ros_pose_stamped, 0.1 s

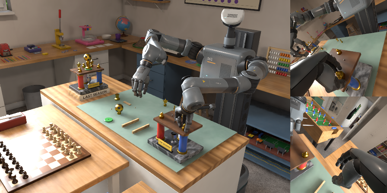R 655 -110 251, 0 0 -100, 97 25 0, 30, tips 17 24 124, 26 70 124, 6 70 124, -13 40 67. L 648 175 174, -1 -3 -100, 52 85 -3, 30, tips 18 -23 123, 26 -69 125, 6 -70 125, -13 -40 64. Base. Camera 1520 833 799, -63 -67 -40, -73 68 2
right_pose: {position: {x: 0.6554, y: -0.1095, z: 0.2515}, orientation: {x: -0.611, y: -0.792, z: 0.000, w: 0.001}}
right_gripper: {position: 0.0296}
right_thumb: {thumb_x: 0.0170, thumb_y: 0.0241, thumb_z: 0.1235}
right_index: {index_x: 0.0257, index_y: 0.0703, index_z: 0.1242}
right_middle: {middle_x: 0.0056, middle_y: 0.0700, middle_z: 0.1241}
right_ring: {ring_x: -0.0131, ring_y: 0.0400, ring_z: 0.0665}
left_pose: {position: {x: 0.6480, y: 0.1750, z: 0.1740}, orientation: {x: -0.271, y: -0.962, z: 0.015, w: 0.000}}
left_gripper: {position: 0.0302}
left_thumb: {thumb_x: 0.0175, thumb_y: -0.0232, thumb_z: 0.1233}
left_index: {index_x: 0.0256, index_y: -0.0695, index_z: 0.1247}
left_middle: {middle_x: 0.0056, middle_y: -0.0703, middle_z: 0.1250}
left_ring: {ring_x: -0.0132, ring_y: -0.0404, ring_z: 0.0639}
base: {forward: 0.0000, left: 0.0000, turn_left: 0.000}

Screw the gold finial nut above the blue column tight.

right_pose: {position: {x: 0.6554, y: -0.1095, z: 0.2513}, orientation: {x: -0.611, y: -0.792, z: 0.000, w: 0.001}}
right_gripper: {position: 0.0295}
right_thumb: {thumb_x: 0.0171, thumb_y: 0.0245, thumb_z: 0.1235}
right_index: {index_x: 0.0256, index_y: 0.0703, index_z: 0.1242}
right_middle: {middle_x: 0.0056, middle_y: 0.0700, middle_z: 0.1240}
right_ring: {ring_x: -0.0132, ring_y: 0.0400, ring_z: 0.0666}
left_pose: {position: {x: 0.6479, y: 0.1751, z: 0.1741}, orientation: {x: -0.271, y: -0.962, z: 0.015, w: 0.001}}
left_gripper: {position: 0.0296}
left_index: {index_x: 0.0254, index_y: -0.0692, index_z: 0.1247}
left_middle: {middle_x: 0.0056, middle_y: -0.0699, middle_z: 0.1250}
left_ring: {ring_x: -0.0131, ring_y: -0.0401, ring_z: 0.0668}
base: {forward: -0.0001, left: 0.0000, turn_left: 0.001}
